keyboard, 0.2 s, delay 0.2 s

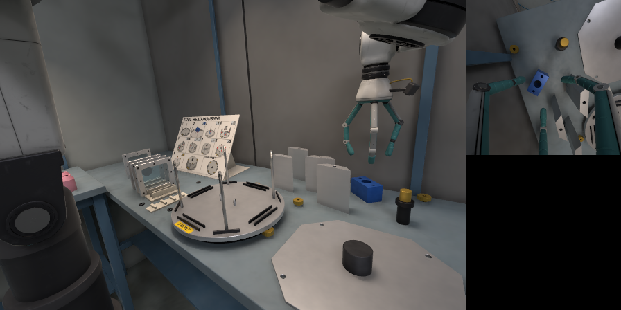R 370 186 583, -1 100 0, -100 -1 -3, 89, tips 0 -51 200, 44 25 200, -44 25 200. Base. Camera 328, -3 25 97, 99 10 0

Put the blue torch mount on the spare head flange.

> f8 w2
